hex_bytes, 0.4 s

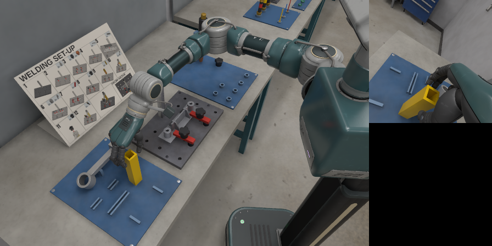R -159 717 486, -1 99 -10, -63 -8 -77, 52, tips 15 13 124, 24 80 126, 7 81 125, -10 40 66, -22 40 59. Base. Camera 860, 0 76 65, 100 -1 0

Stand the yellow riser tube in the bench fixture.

80080080080080080095F80484F80080379F7FD8007A1801800800800800800800800800800
